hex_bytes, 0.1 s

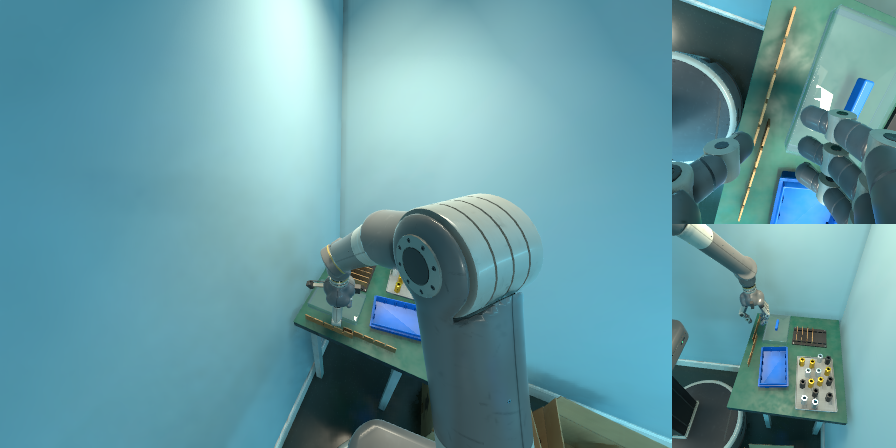R 13 713 434, 2 100 7, 15 -7 99, 40, tips 0 -40 176, 30 23 178, 0 23 178, -30 23 178. Base. Camera 1637, 0 61 79, 100 0 0

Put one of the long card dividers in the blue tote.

8697CF8797EA7D98A5D4C80082A8018007D28018007D28018007D2801800800800
